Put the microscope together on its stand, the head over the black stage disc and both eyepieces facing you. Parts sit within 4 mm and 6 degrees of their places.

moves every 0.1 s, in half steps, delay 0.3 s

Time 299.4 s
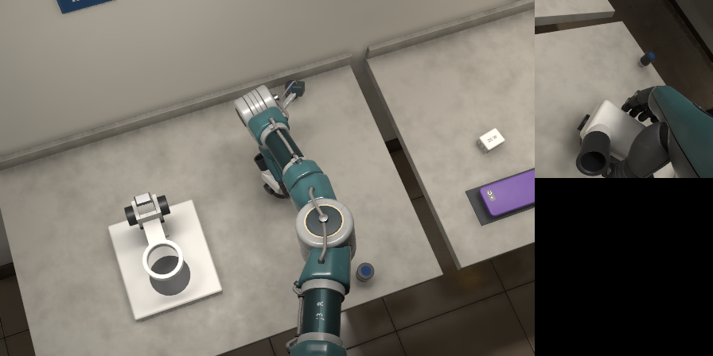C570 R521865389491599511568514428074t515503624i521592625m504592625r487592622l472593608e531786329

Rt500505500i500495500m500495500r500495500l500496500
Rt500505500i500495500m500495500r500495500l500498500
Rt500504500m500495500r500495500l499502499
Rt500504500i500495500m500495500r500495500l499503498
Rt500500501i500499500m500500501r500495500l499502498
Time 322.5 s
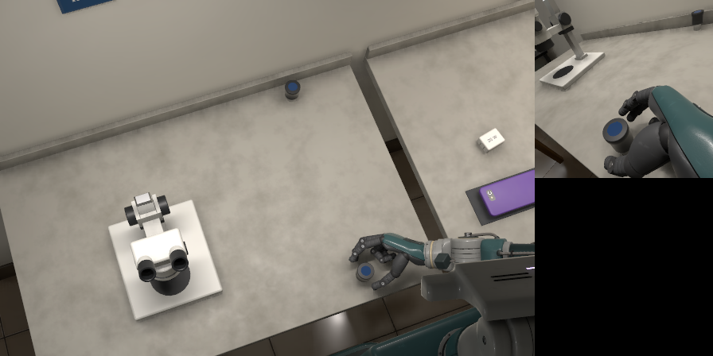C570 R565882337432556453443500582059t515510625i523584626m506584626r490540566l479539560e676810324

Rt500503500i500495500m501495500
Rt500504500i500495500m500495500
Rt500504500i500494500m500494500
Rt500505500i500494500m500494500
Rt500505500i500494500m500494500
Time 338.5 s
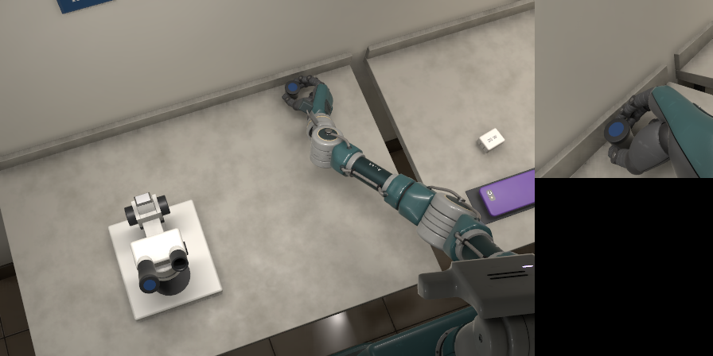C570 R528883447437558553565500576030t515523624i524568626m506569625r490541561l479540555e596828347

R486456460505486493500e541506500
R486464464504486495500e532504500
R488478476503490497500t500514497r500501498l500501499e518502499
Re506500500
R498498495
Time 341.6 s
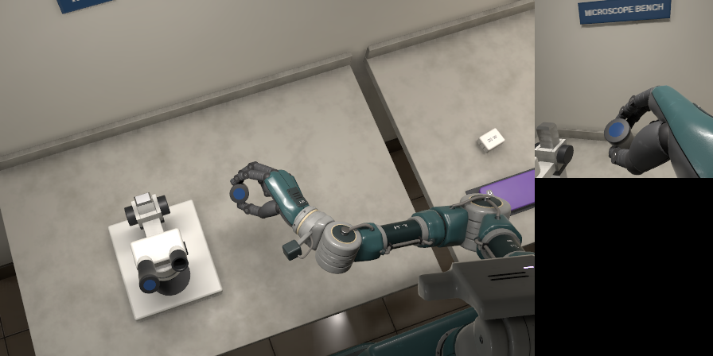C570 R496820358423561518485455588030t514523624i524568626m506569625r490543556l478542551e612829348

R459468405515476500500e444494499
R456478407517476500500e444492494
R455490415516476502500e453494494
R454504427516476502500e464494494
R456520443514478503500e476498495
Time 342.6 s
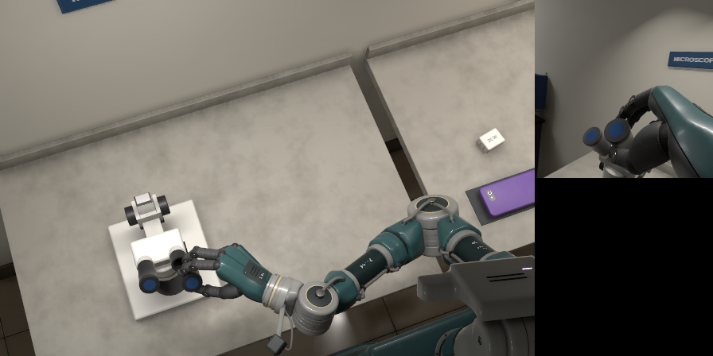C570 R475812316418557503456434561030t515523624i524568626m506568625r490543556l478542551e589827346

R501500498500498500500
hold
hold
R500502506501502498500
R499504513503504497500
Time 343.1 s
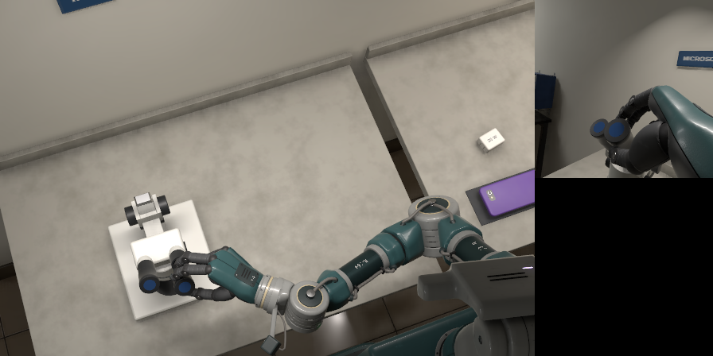C570 R472816316417556501454432557030t515523624i524568626m506568625r490543556l478542551e590827346

R498506514
R499508513
R497510512500502500500
R497510507
R497506503
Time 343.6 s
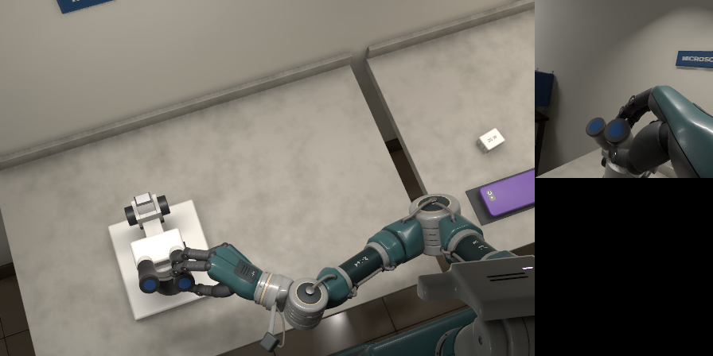C570 R472817319418557503454432557030t515523624i524568626m506568625r490543556l478542551e590827347

hold
hold
hold
hold
hold
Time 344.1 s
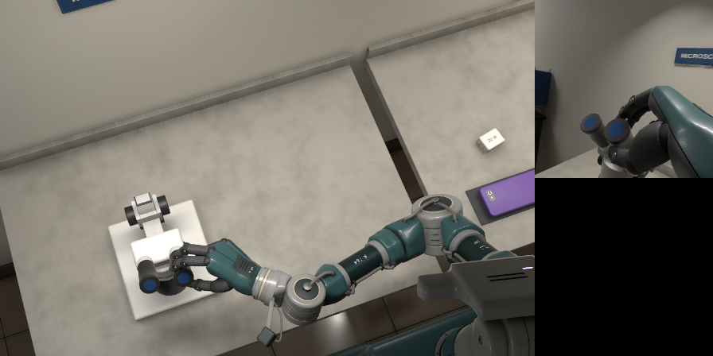C570 R471819321418558504455432557030t515523624i524568626m506568625r490543556l478542551e591827347

R502500496
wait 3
R497506503
R496512509503500499500
R495516511e504496506
R495514511t500511498i499494498m500496499e502496505
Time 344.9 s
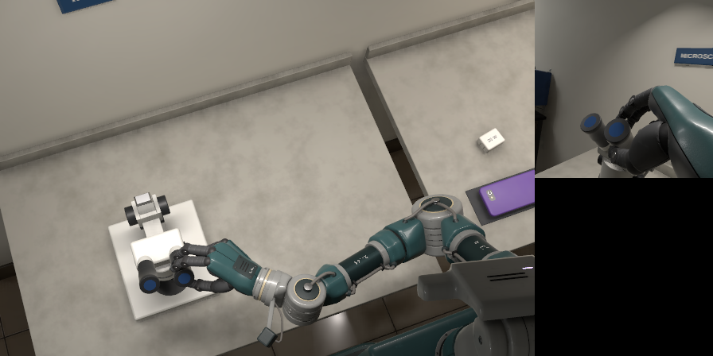C570 R471819321418557504455432557030t515523624i524568626m506568625r490543556l478542551e592828346

R496510505t500504500i500498500m500498500e501500503
Rt500499500i500501500m500501500
Rt500499500i500501500m500501500
Rt500498500i500502500m500502500
Rt500497500i500502500m500502500
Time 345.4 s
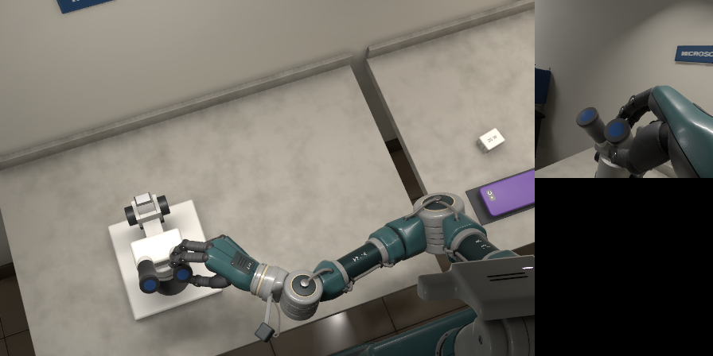C570 R470822324418558504454431557031t515523624i524568625m506569625r490543556l478542551e592827347

Rt500495500i500507500m500506500r500499501l500499501
Rt500492500i500510500m500509500r500499502l501497503
R501498498r500498506l501497504
Rr500499504l500499504
Rr501498504l500500503
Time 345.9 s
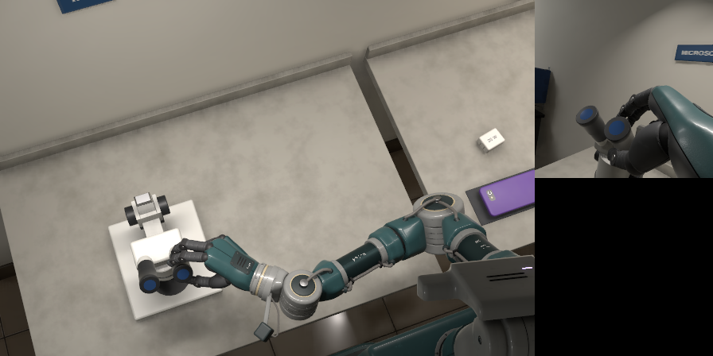C570 R470823324419558504454432557038t515519625i524572626m506572625r490543556l478542551e592827347

Rr501498503
Rr500499503l501500502
hold
Rr500500502l500500502
Rr500500502l500500502
hold
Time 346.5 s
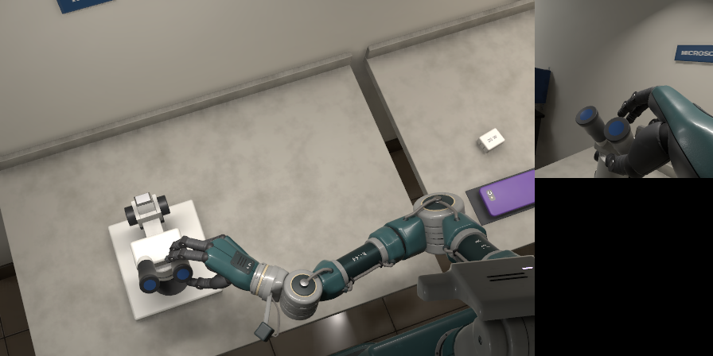C570 R470823324419558504454432557053t515513625i524581626m506580625r490539564l478540557e592827347

R502500496r500501501
R510492497
R521484496l501499501
R537474494
R548468489e528492516
R562458486e534488518
R570454483e536490517
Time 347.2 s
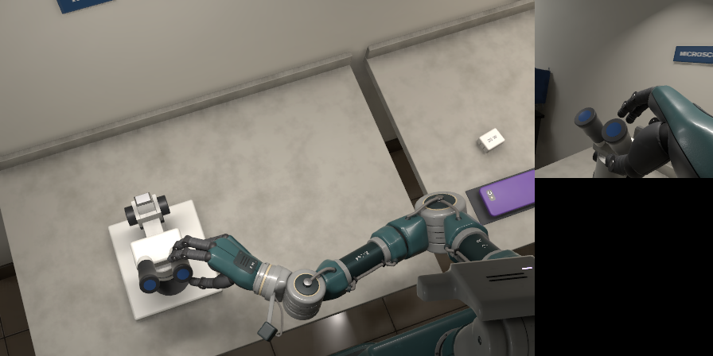C570 R472821324419558504454432557053t515513625i524581626m506580625r490540566l478539559e594827348

R570454483e535490514
R561460482e530490512
R547468487e520492508
R531480489e513496505
R514490493e506498502
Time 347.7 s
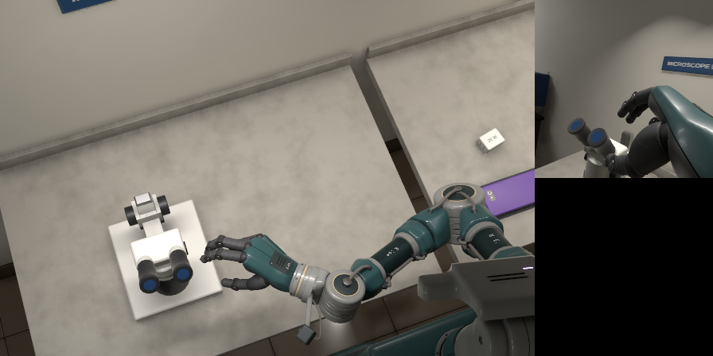C570 R489810321418558504454431557053t515513625i524581626m506580625r490540566l479539560e603825352

Re502498501
hold
hold
hold
hold
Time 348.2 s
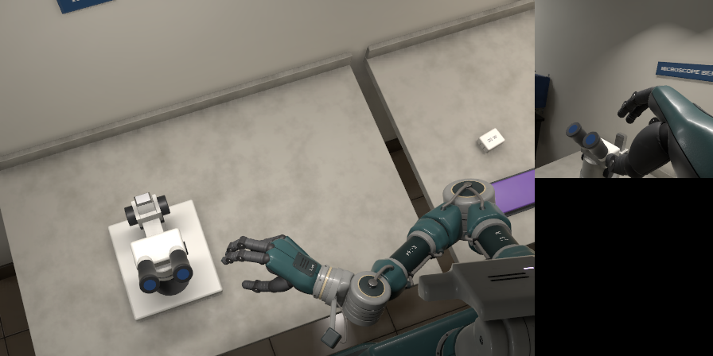C570 R496805319419558504454431557053t515513625i524581626m506580625r490540566l479539560e606824353

hold
hold
hold
hold
hold
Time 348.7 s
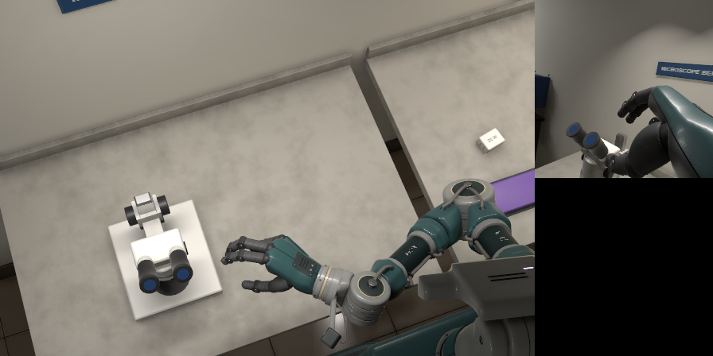C570 R496805319418558504454431557053t515513625i524581626m506580625r490540566l479539560e606824353

hold
hold
hold
hold
hold
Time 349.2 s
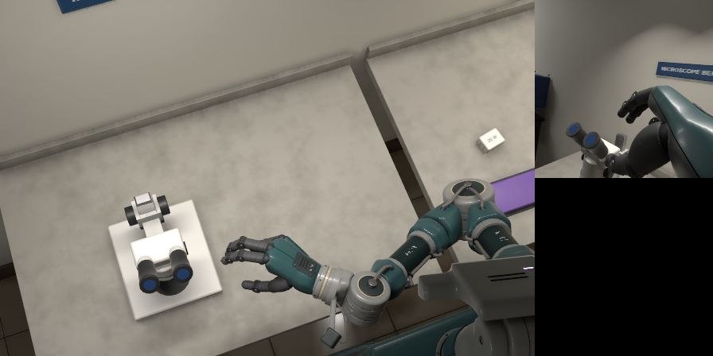C570 R496805319418558504454431557053t515513625i524581626m506580625r490540566l479539560e606824353

done
